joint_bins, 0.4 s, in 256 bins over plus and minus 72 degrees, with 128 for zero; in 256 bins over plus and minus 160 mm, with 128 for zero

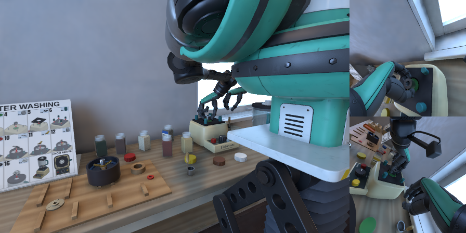R joints -62 140 14 77 -148 -45 -120, 539 -271 150, 12 24 -96, 42 87 26, 10, tips 15 35 124, 21 59 125, 4 60 125, -12 60 122, -27 62 109. L joints 73 -14 -89 53 36 -94 107, 523 -114 124, 0 0 -100, -79 -62 0, 29, tips 15 -24 124, 23 -68 125, 6 -67 125, -10 -40 66, -22 -39 60. Torso joints 341. Base. Camera -214 372 343, 90 -36 -24, -38 -92 -3

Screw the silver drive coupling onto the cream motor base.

128 128 128 128 128 128 128 26 128 128 128 128 128 128 128 128 128 128 128 128 128 128 128 128 129 128 131 128 129 126 72 128 131 128 128 132 128 128 128 128 128 128 128 128 128 128 128 128 128 128
